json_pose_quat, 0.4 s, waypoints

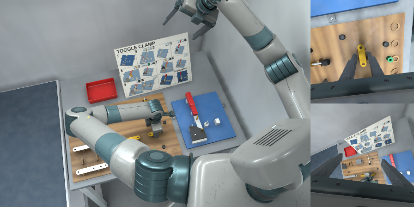R 683 221 557, 23 43 -87, -2 -89 -45, 128. L 455 299 29, 0 0 -100, -93 -37 0, 36. Camera -100 211 1292, 50 8 -86, 13 -99 -1
{"right": {"position": [0.683, 0.221, 0.557], "rotation": [0.226, -0.967, 0.038, -0.112], "gripper": 0.128}, "left": {"position": [0.455, 0.299, 0.029], "rotation": [0.001, 0.829, -0.559, 0.002], "gripper": 0.036}}

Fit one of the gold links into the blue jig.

{"right": {"position": [0.683, 0.220, 0.557]}, "left": {"rotation": [0.002, 0.831, -0.556, -0.001], "gripper": 0.000}}
